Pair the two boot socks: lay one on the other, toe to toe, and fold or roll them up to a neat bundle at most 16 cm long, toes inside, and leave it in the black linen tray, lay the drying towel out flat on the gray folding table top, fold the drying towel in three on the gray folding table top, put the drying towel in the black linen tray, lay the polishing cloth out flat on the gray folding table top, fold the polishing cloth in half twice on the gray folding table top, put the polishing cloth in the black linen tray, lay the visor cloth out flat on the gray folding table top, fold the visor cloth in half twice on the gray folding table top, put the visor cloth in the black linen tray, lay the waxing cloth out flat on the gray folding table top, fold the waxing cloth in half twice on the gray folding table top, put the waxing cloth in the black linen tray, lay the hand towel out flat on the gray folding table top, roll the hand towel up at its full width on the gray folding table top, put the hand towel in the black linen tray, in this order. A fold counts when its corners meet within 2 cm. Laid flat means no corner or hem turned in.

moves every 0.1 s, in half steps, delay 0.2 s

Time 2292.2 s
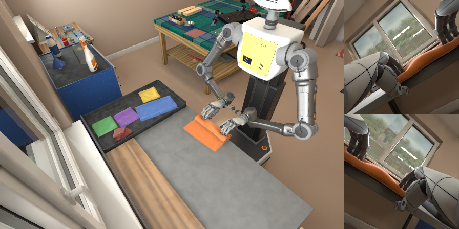C547 R543766489436563456449423462042t514521634i525579636m506580635r489579631e550734598 L569764455437561452549579537041t514478634i525420636m506420636r488420631e670730426

R492496494499500502500t501504500i500495500m500495500r500495500 L497496498499500502500t501495500i500507500m500506500r500505500
R493494495t501505500i500494500m500494500r500495500 L495494497t501496500i500508499m500506499r500505500
R497492498t501505500i500494500r500495500 L497494498t501496500i500508499m500507499r500505500
R498492499i500494500m500495500r500495500 L498494499t501496500i500508499m500506499r500505500
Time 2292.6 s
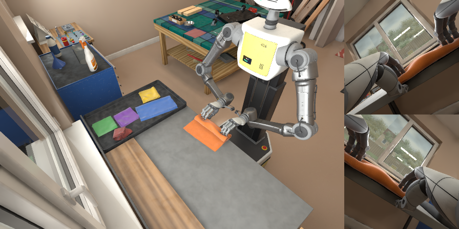C547 R542765488436562455450422463032t515526634i525574636m506574635r489574631e548734597 L568763455436560452548580536031t515473634i525425636m507425636r489424631e670730426

R498492499501500498500t501504500i500493500m500494500r500495500 L498494499501500498500t501496500m500505500r500505500
R500492500502500497500t501504500i500493500r500494500 L500494500502500497500t501496500i499506500m500505500r500505500
R502490501502500497500t501505500i499493500m500494500r500494500 L502492501503500495500t501495500i499506500m500506500r500505500
R502490501502500497500t501505500i499491499m500494499r500494500 L502492501503500495500t501495500i499507500m500506500r500506500
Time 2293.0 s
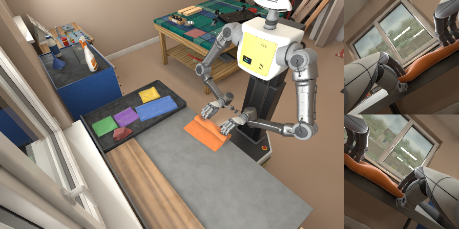C547 R541764487436563455450422462021t515531634i525568636m506568636r489568632e548734597 L568762454437561452548580537022t515469634i526431636m507430636r489430632e670730426

R503490502503500495500t501506500i499490499m500494500r500494500 L502490501503500495500t501494500i500509499m500507499r500506500
R503490502505500493500t501507500m500494500r500494500 L503490500505500493500t501493500i500510499m500508499r500506499
R500492503506500492500t501508499i499496498m500494499r500494499 L503490500506500492500t501492499i500510498m500508498r500507499
R502492501506500492500t501504499m500493499r500493499 L502494501506500492500t501496499i499506499m500508499r500506499
